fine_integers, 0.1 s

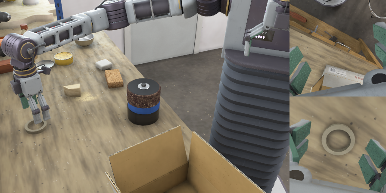R 544 -704 60, 0 0 -100, 50 87 0, 94. L 351 -26 300, 0 0 -100, 0 100 0, 112. Camera 1133 -98 645, -77 -29 -56, -36 93 1
54417,-70363,5955,-8111,-30347,9,9367,35105,-2598,30042,42,-31405,-12,11200

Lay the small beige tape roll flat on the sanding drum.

55459,-70335,4449,-8124,-30353,25,9366,35136,-2626,30023,38,-31409,-2,11200
